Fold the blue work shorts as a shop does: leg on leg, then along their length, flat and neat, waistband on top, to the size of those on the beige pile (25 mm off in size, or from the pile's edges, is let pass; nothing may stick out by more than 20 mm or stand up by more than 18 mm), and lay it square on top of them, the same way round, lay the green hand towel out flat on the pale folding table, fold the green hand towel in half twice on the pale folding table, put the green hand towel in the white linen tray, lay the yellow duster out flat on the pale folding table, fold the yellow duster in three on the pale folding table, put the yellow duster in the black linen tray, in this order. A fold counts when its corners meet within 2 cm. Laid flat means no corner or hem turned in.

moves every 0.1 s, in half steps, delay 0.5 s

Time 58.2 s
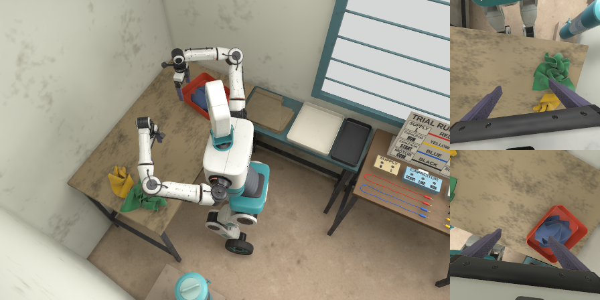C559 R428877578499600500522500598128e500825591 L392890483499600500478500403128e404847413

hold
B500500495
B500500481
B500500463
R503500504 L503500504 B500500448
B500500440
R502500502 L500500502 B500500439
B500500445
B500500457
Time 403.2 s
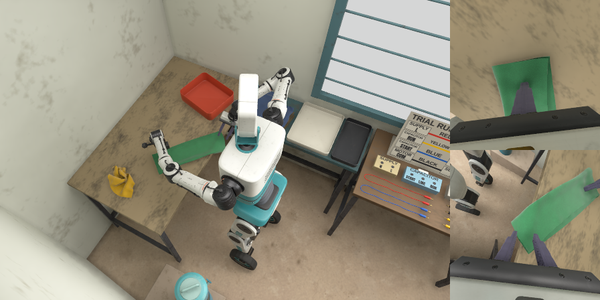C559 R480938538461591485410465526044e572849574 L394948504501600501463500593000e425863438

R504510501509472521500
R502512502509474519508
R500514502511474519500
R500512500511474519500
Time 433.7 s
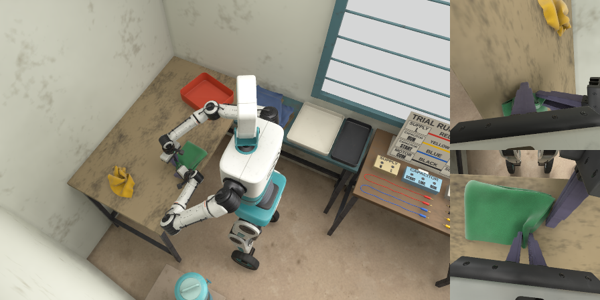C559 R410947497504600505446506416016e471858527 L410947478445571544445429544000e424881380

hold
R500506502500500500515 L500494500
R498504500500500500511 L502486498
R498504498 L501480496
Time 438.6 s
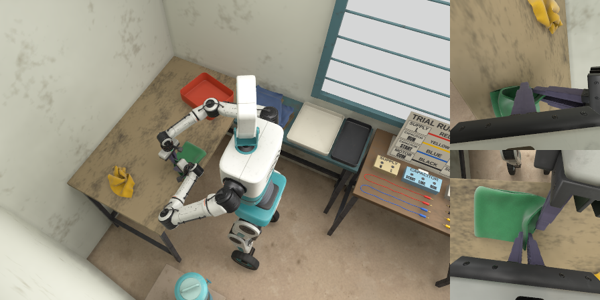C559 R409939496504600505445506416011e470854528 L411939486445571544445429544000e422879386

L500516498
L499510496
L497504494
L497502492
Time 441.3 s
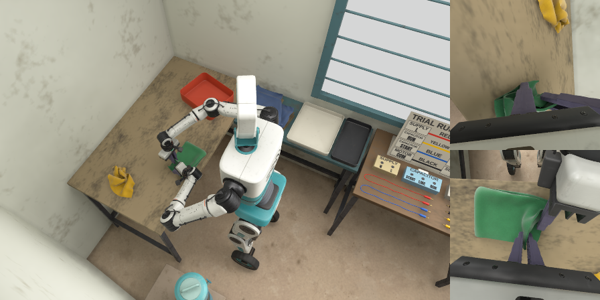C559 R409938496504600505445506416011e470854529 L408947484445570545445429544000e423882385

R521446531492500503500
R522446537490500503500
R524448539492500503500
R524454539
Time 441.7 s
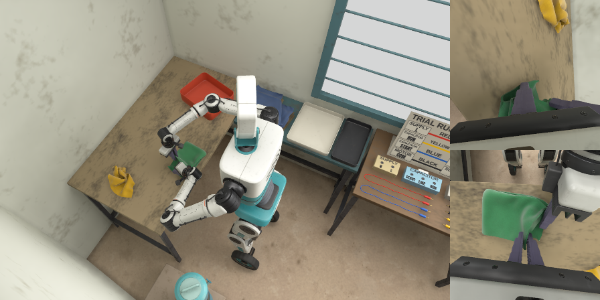C559 R411930499503600505445506417011e472848535 L408947484445570545445429544000e423882385

R524460541e527472534
R524464539 Le496494503
R524464539
R522468541
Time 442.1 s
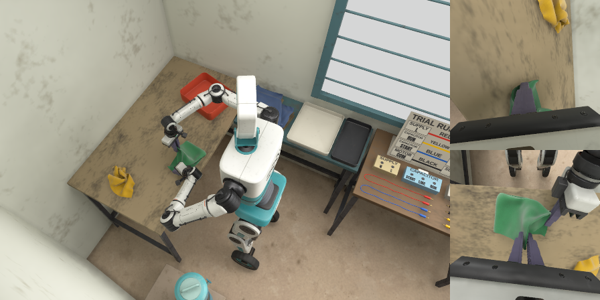C559 R416918507500600500445500416011e479843547 L408947484445570545445429544000e423882385

R522476541 L498504498
R522480541
R522484541
R521484543
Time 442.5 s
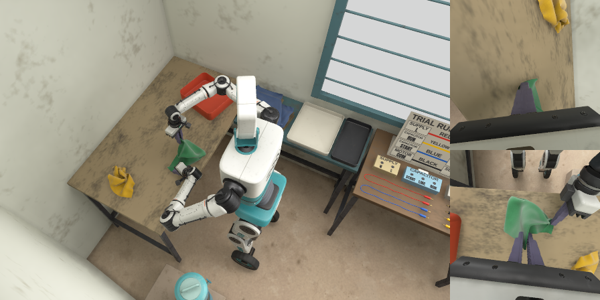C559 R421910515500600500445499416011e486837555 L408947484445570545445429544000e423881385

R518486542
R519490544
R515496536
R509498521
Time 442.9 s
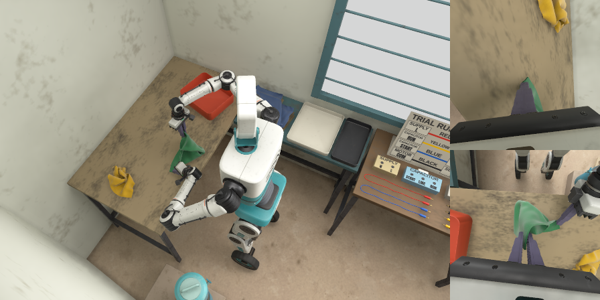C559 R426906524500600499445499416011e492836561 L408947484445570545445429544000e423881385

hold
hold
hold
hold
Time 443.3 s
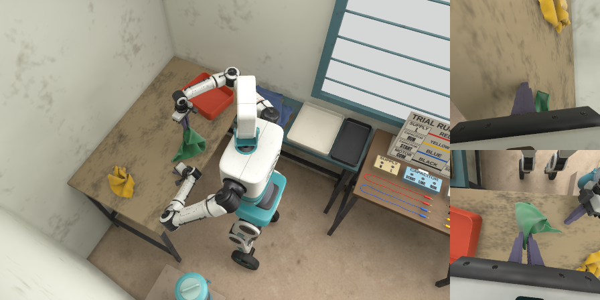C559 R430904533500600499445500416010e498835565 L408948484445570545445429544000e423881385

hold
hold
hold
hold
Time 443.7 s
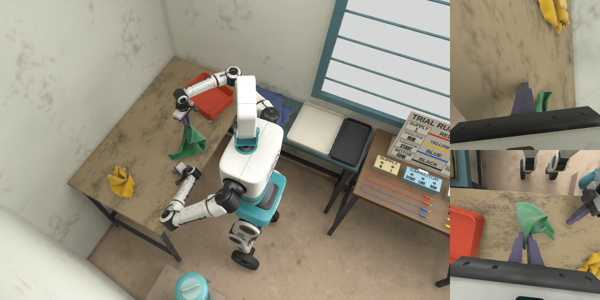C559 R431903534500600500445500416010e499835566 L408948484445570545445429544000e423881385

hold
hold
hold
hold
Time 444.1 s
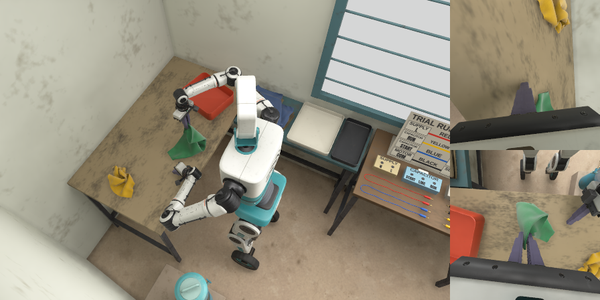C559 R431903534500600500445500416010e499835566 L408948484445570545445429544000e423881385

hold
hold
hold
hold
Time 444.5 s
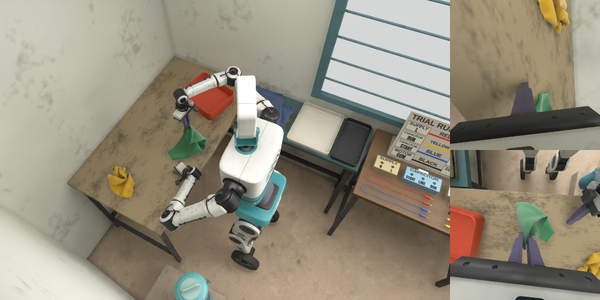C559 R431904534500600500445500416010e499835566 L408948484445570545445429544000e423881385

hold
hold
hold
hold
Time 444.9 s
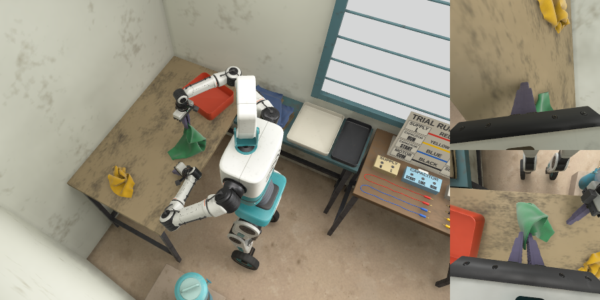C559 R431904534500600500445500416010e499835566 L408948484445570545445429544000e423881385

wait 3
L500498500500500498514
L498486500495496493509
L496474501492492487517
L496470503491490483500
L494468501489490481511
L494466501489490481500
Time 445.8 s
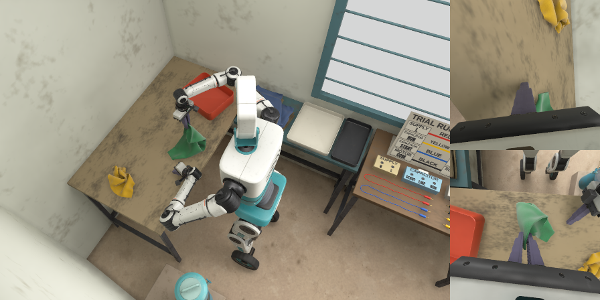C559 R431904534500600500445500416010e499835566 L408948484445571545445429544000e423881385

L498468500489490483500
L500480500
L500494502497498496500
hold
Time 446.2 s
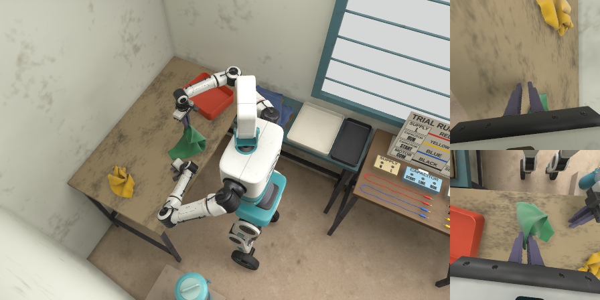C559 R431904534500600500445500416010e499835566 L406941484451579536434439544025e420876389

L498500500
hold
R504500499 B501500500
R508500497 B503500500
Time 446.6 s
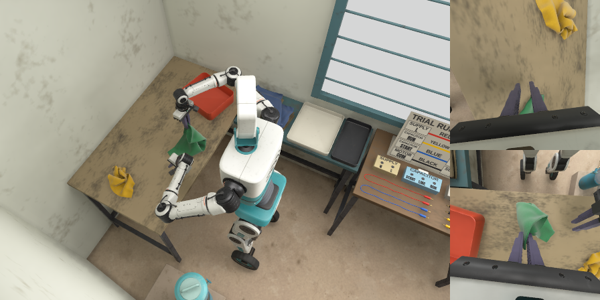C559 R431904534500600500445500416010e499835566 L406937484456585530428447544025e418873392

R511500494 B506500500
R513500492 B509500500
R517500491 B511500500
R521500489 B512500500
R525500488e513492508 B513500500
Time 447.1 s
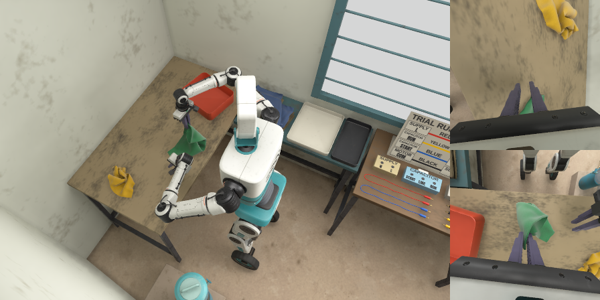C559 R431904534500600500445500416010e499836566 L406937484456585530427447544025e418873392

R527500488 B514500500
R528500488 B515500500
R528500488 B516500500
R527500488 B515500500
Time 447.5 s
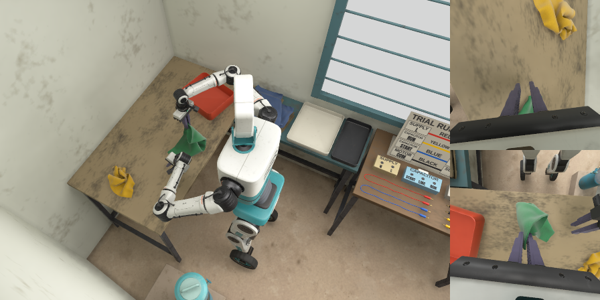C559 R431904534500600500445500416010e497836570 L402937486456585530427447544025e414873394

R525500488 B514500500
R525500488 B513500500
R521498489 B512500500
R517498491 B510500500
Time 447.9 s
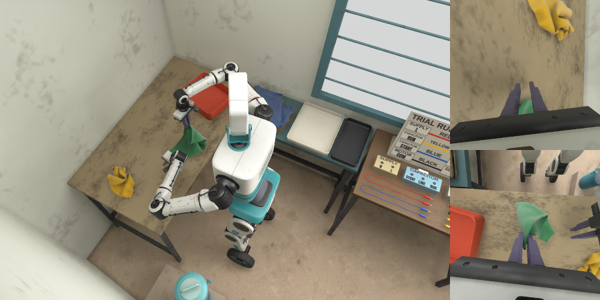C559 R431904534500600500445500416010e494835574 L396937489456585530428447544025e408873397

R515500492 B508500500
R511500494 B506500500
R506500497
hold
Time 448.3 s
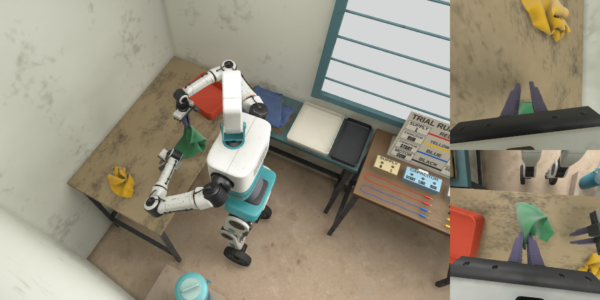C559 R431904534500600500445500416010e491835578 L391937492456585530427447544025e403873400

hold
hold
hold
hold
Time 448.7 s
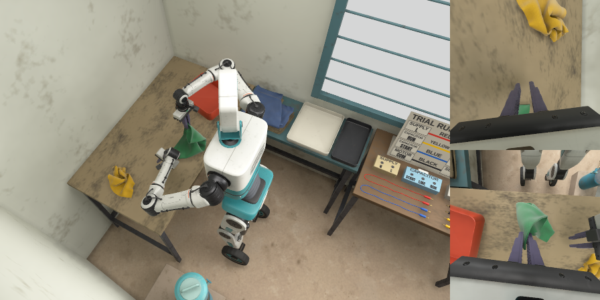C559 R430904534500600500445500416010e490835580 L388937493456585530427447544025e401873401

hold
hold
hold
hold
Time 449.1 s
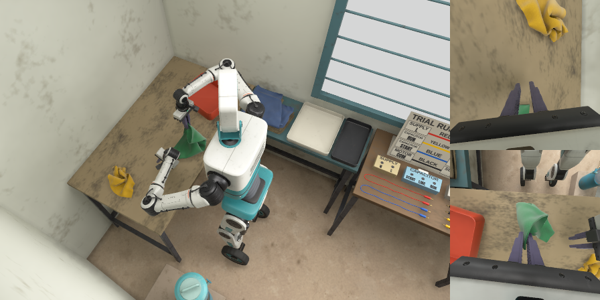C559 R431904534500600500445500416010e490835580 L388937493456585530427447544025e401873401

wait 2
R500500502489502506500 L503502522494492489505
R501502504477502511500 L508502543491486477510
R503502506474502514500 L514500553488484472500
R502502502473504512500 L513502549488484472515
R500500498473504512500 L515502544490484473500
R498500498472504514500 L514502542490482473504
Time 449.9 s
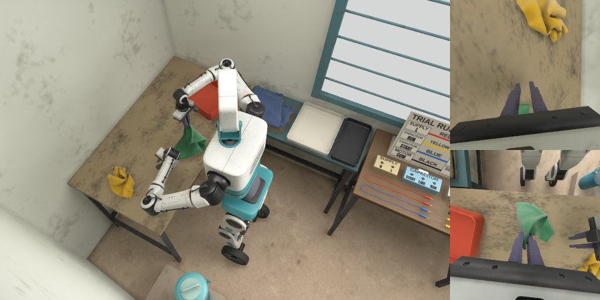C559 R431904533500600499445499416010e492835581 L388937493457585529427448544025e401873404

R498500498472502514500 L516502538488482473500
R497498496475502512500 L520504537490484473500
R500498498485502506500 L522514537491490477500
L521528535491494481500
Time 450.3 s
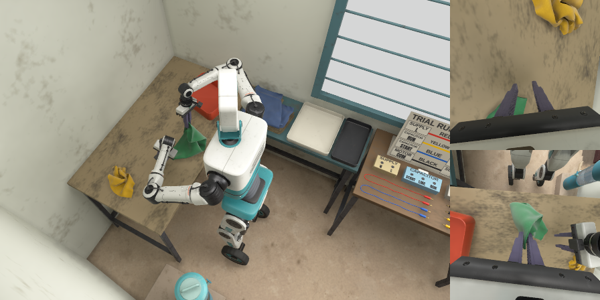C559 R431904534490598480444478420010e504840586 L391938504473595516413469538040e403872421

L519538532493496481500
L514540524493496483500
L508534511497496490500
R500500500498500502500 L502526502
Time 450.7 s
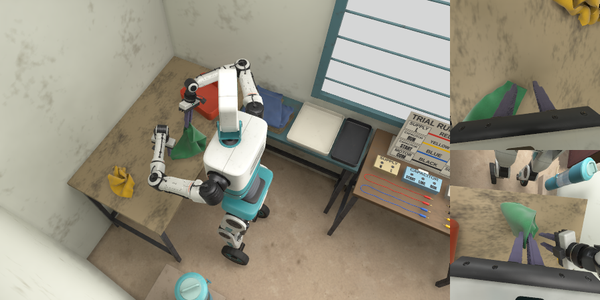C559 R430904533481591463446459427010e513844587 L395938513492599506405490528044e408870436

L498518498
L498512500
hold
L498506498500500500493
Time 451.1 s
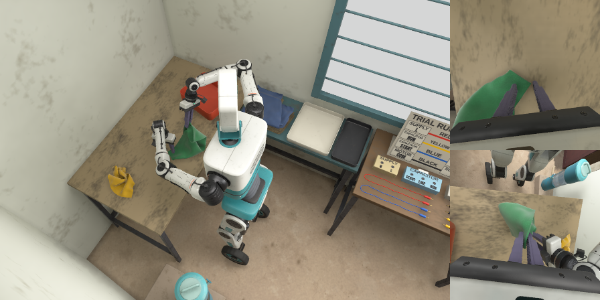C559 R430904533481591462446458427010e513844588 L399946519506600500403506525044e417871448

hold
L500506498500500502490
L502504498500500502490
L504506497500500502490
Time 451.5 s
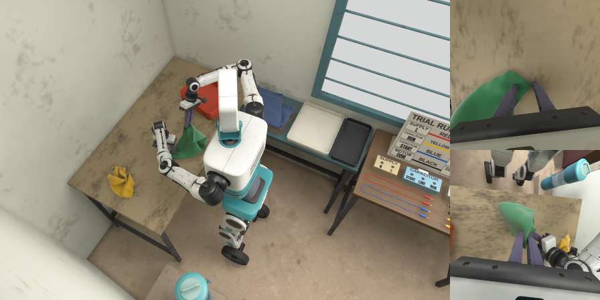C559 R431904533480590462446458427010e514844588 L399949519506600500403506525044e417872449

L507506495498500502490
L509504495498498500490
L507504495500498500490
L511506494500500500490
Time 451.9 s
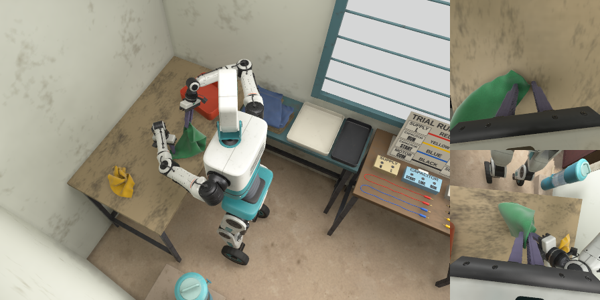C559 R431904533480590462446458427010e514844588 L399949519506600500403506525034e417872448

L509506495500500502494
L509504495498500500493
L505506495498500500500
hold
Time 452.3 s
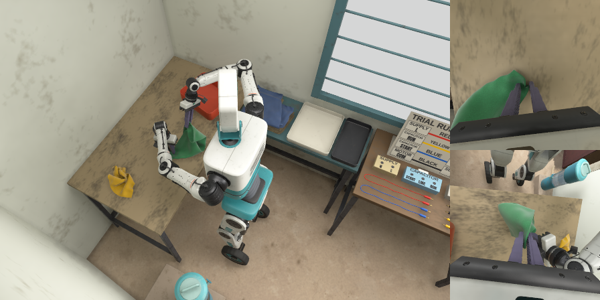C559 R431904533480590462446458427010e514844588 L401949518506600500403506525015e416873447

hold
hold
hold
R500500500489500506507
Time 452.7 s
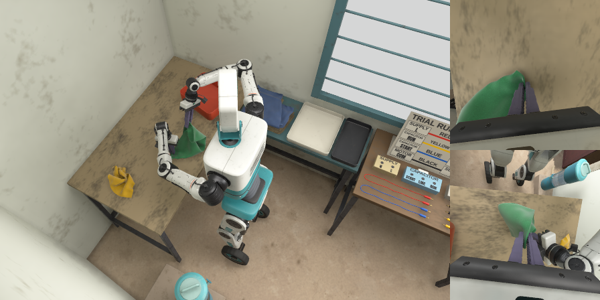C559 R431904533480590462446458427010e514844588 L403949518506600500403506525005e416873445

R500502500480500513500
R501502504476502518500
R501500504474502518507
R500502502474500518500
R500502502476500518500
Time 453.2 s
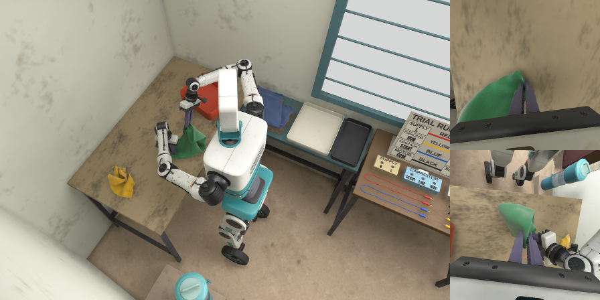C559 R431904533479589460447455428010e515845588 L403949518506600500403505525005e416873445

R501500504476502518500
R503500504478502515500
R501500504485500510500
hold
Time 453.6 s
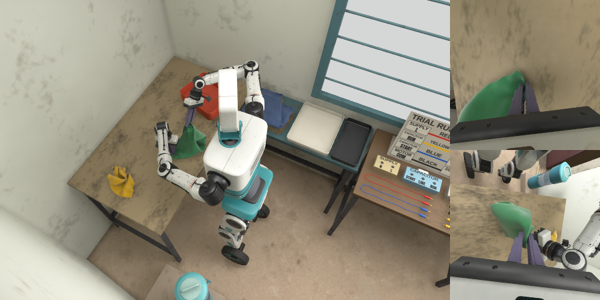C559 R431904534468577445453436439012e526849588 L403949518506600500403505525005e416873445

hold
hold
hold
L501504496500502500500
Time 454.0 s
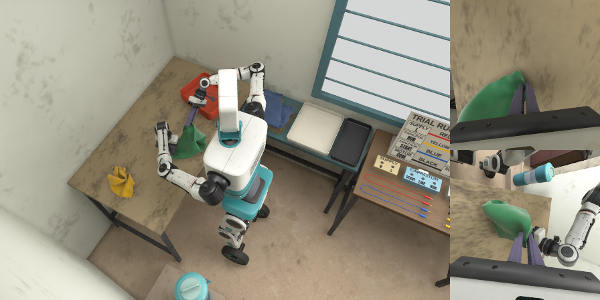C559 R431904534460564435461423449012e533851588 L403949518505600500403505525005e416873445

L500492488500510502500
L499480478501518504500
L496472474501524504500e473488466
L496472472501526504500
L494478473501524504500
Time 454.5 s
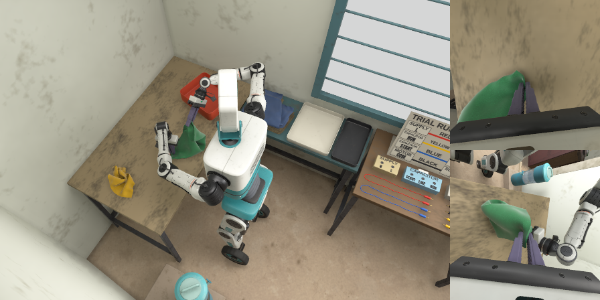C559 R431904535460564434461423449012e532851588 L403949517506600501404505526005e415874445

L494484471503524504500
L493488467504522501500
L494490462504520497500
L494494460504518497500
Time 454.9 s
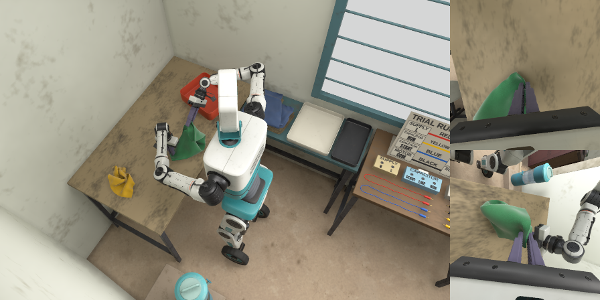C559 R431904534460564434461423450012e532851588 L402944512502600501409502541005e410872438

L494496458504518497500
L494496456504518497500
L493496455506518497500
L491496455506518497500
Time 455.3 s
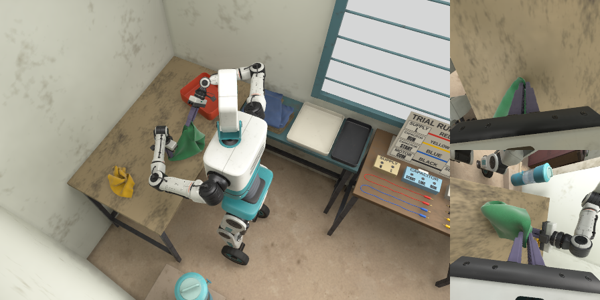C559 R431904535460564434461423450012e532851588 L401941505501600503417499556005e406872429

L492496457504518497500
L490496459504518499500
R500498502500500500507 L490494461504518499500
R500498502 L490492459504520499500
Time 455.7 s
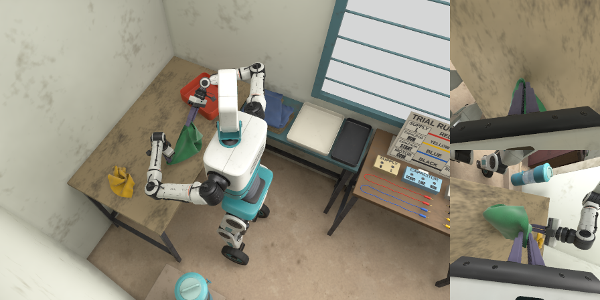C559 R431904534460564434461423450012e532851588 L400939496503600507425498566005e402873417

R500500500500500500507 L492490463504520499500
L493490465504518499500
R500500500500500500507 L493490469504516499500
L495492481502510500500
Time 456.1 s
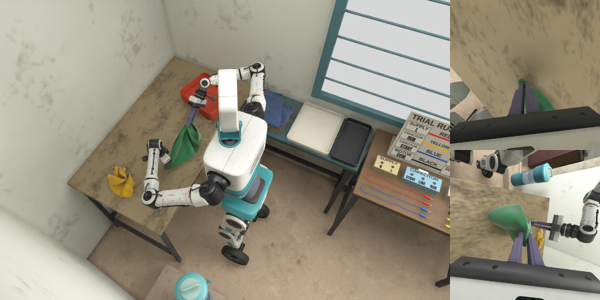C559 R431904534460564434461423450010e532851588 L398938487506599510435496576005e401872406

hold
L500500500
hold
hold
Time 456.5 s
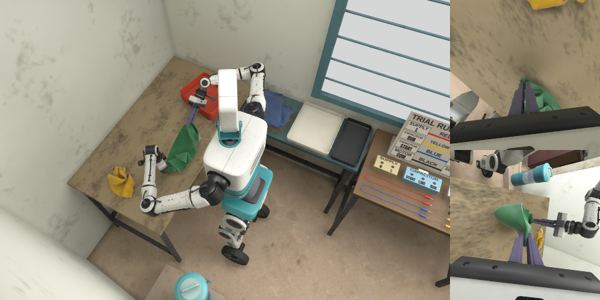C559 R431904534460564434461423450009e532851588 L396936479507599513446493584004e400871396

hold
hold
hold
hold
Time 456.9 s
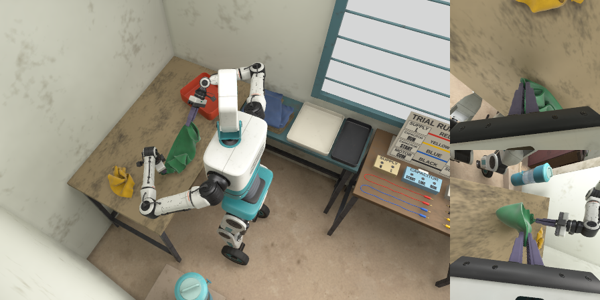C559 R431904534460564434461423450009e532851588 L396936478508599513447493585004e400871396

hold
L513482522496494501500e494486527
L525466547494490501500
L531466558492488503500
L531480558490486503500
L533494560490488503500
L537506561491490505500
L535514556493490505500
L527518543492492503500
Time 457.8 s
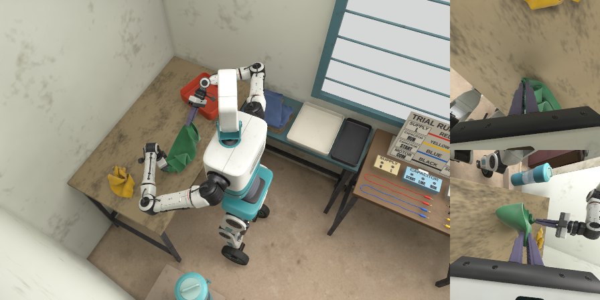C559 R431904535460564434461423450009e532851588 L399931485507599510443495582004e399868405

L513534522496496503500
L505546507
L500552500
L500552500
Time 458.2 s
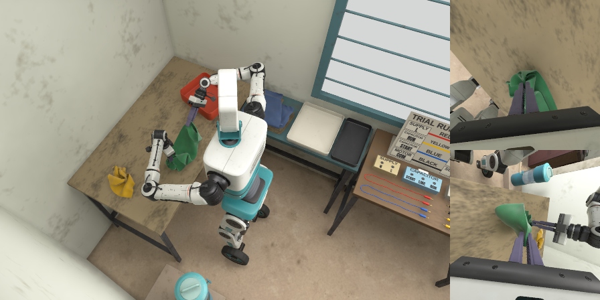C559 R431904535460564434461423450009e532851588 L407930498503600503436499577004e402868423

L500540500
L500528500
L500518500
L500516498
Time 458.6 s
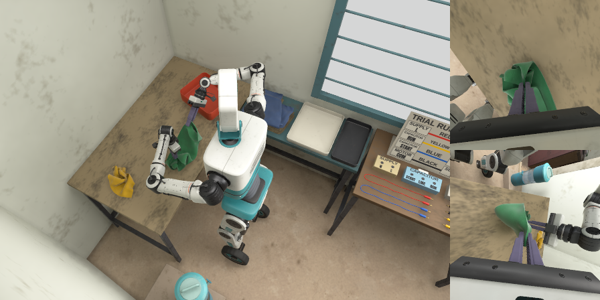C559 R431904534460564434461423450009e532851588 L410938502501600501434500575004e405872427

hold
hold
L500510498
hold
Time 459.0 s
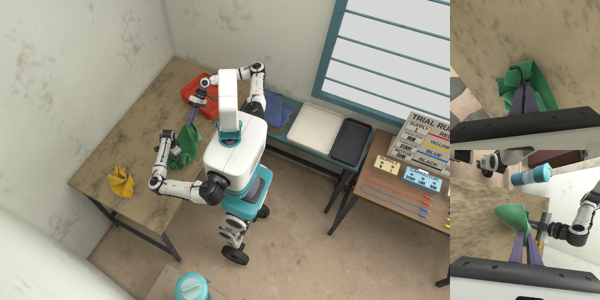C559 R431904534460564434461423450009e532851588 L410946502501600501434500575004e406875427

R501498504
R503492508
R505488509
R505488507
R503490506
hold
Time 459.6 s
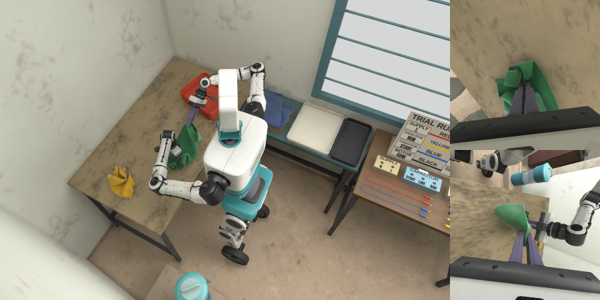C559 R431904534460564434461423450009e533851588 L410946502501600501434500575004e406875427

hold
hold
hold
hold
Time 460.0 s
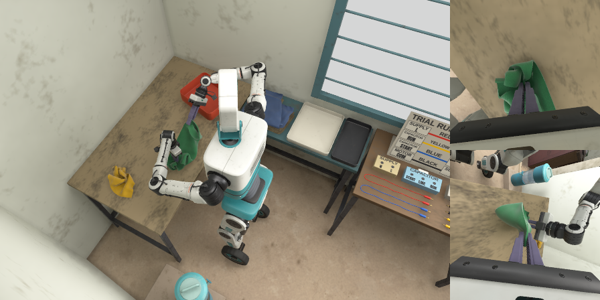C559 R432902536460564434461423449009e534850587 L410946502501600501434500575004e406875427

R503496506
R505492507
R503492506
hold
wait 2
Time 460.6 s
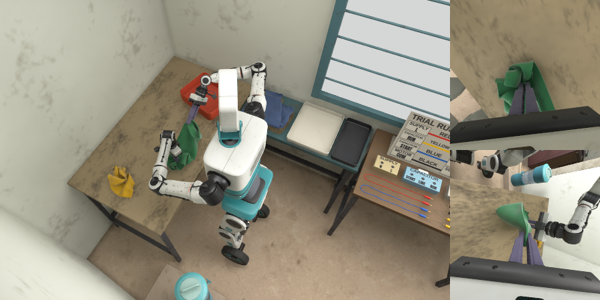C559 R433901537460564434461423450009e534850587 L410946502501600501434500575004e406875427

hold
hold
hold
R503492510
